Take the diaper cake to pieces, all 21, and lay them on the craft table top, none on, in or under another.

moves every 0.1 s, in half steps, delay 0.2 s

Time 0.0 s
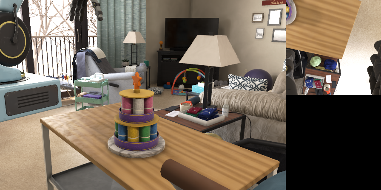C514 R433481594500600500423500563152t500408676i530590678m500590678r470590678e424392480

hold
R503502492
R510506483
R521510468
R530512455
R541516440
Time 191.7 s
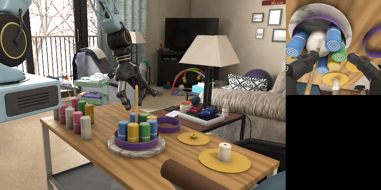C514 R493573524523596485556500583057t500459676i530625657m500539678r470622659e430407500

R499530502
R499536502
R498538499
R500538497
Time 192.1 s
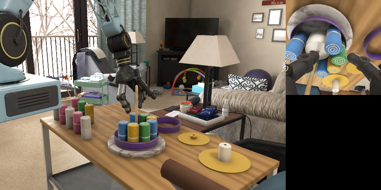C514 R493577525523596484556500583057t500459676i530625657m500539678r470622659e431409503

R500532497
R500526500
R500518500
R500510500
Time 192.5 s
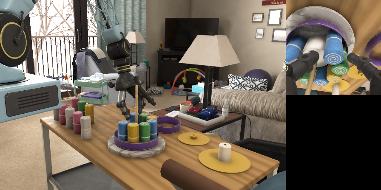C514 R493584524523596484556500583057t500459676i530625657m500539678r470622659e433414508

R500504500
R500502500
hold
hold
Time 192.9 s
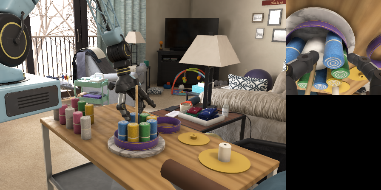C514 R493586524523596485556500583057t500459676i530625657m500539678r470622659e433416509

hold
Rt500503500m500497500r500502498
Rt500505500m500495500
hold
Rt500505500m500495500r500503497
Rt500505500m500495500
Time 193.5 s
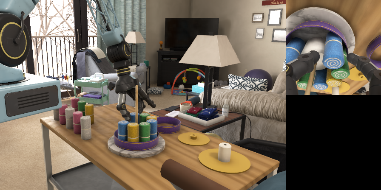C514 R493586524523596485556500583053t500460676i530625657m500537678r470622660e433416510

Rt500505500m500495500
Rt500505500m500495500
Rt500505500m500499500
Rt500502500i500499501m500495499r500503497
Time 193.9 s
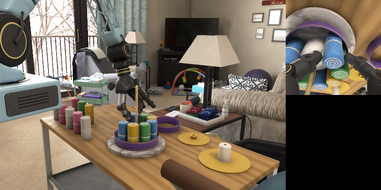C514 R493586524523596485556500583042t500466676i530625657m500532678r470621660e433416510

Rt500505498i500494505m500489497r500500499
Rt500508497i500493506m500484495r500496503
Ri500492506r500494505
Rt500510498i500492506m500485496r500494504
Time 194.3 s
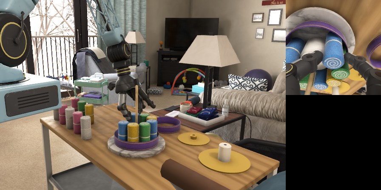C514 R493586524523596485556500583039t500467676i530622659m500530678r470618663e433416510

R500498500i500492506r500496503
R500494500i500492505r500497502
R500486500i500492505r500495503
R501476498i500492505r500497502
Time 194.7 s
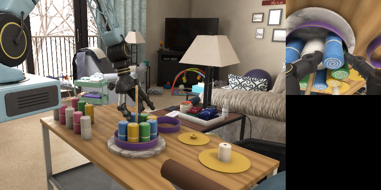C514 R493586524523596485556500583038t500468676i530612667m500530678r470611668e433416510

R501464498i500492505r500497502
R500452497i500492505r500497502
R498440499i500492504r500498501
R498428499
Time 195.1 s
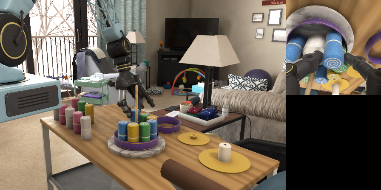C514 R493581524523596485556500583038t500468676i530602673m500530678r470607671e432413507

R497418500
R492416504i500498501r500498501
R485420511500498500500
R464442526498494499500
